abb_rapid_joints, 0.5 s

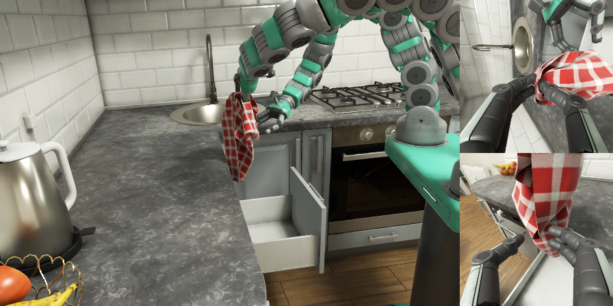R joints 24 8 -10 34 109 25 -66, 622 -138 938, 59 70 -41, 76 -64 0, 38, tips 0 -28 145, 12 27 146, -12 28 146. L joints -13 10 9 22 51 18 -100, 680 -91 1088, 23 -82 -53, -15 51 -85, 0, tips 0 11 146, 12 -6 148, -12 -7 148. Camera 598 1085 1324, 11 -93 -36, -99 -9 -6
T_ROB_R: MoveAbsJ [23.5,8.4,-9.5,33.9,109.5,25.0,-65.8], vmax, fine, tool0;
T_ROB_R: g_MoveTo 38.1;
T_ROB_R: Set_thumb [0.0,-28.0,145.4];
T_ROB_R: Set_index [11.5,26.9,146.2];
T_ROB_R: Set_middle [-11.5,27.5,146.5];
T_ROB_L: MoveAbsJ [-13.0,9.6,8.7,21.7,50.7,18.1,-99.8], vmax, fine, tool0;
T_ROB_L: g_MoveTo 0.3;
T_ROB_L: Set_thumb [0.0,11.1,146.4];
T_ROB_L: Set_index [11.5,-5.8,148.2];
T_ROB_L: Set_middle [-11.5,-6.8,147.7];

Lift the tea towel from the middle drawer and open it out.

T_ROB_R: MoveAbsJ [23.3,8.3,-9.3,34.1,109.8,24.9,-66.1], vmax, fine, tool0;
T_ROB_R: g_MoveTo 38.3;
T_ROB_R: Set_thumb [0.0,-28.3,145.4];
T_ROB_R: Set_index [11.5,27.3,146.3];
T_ROB_R: Set_middle [-11.5,27.8,146.5];
T_ROB_L: g_MoveTo 0.0;
T_ROB_L: Set_thumb [0.0,-3.6,140.0];
T_ROB_L: Set_index [11.5,6.6,142.4];
T_ROB_L: Set_middle [-11.5,4.1,142.9];
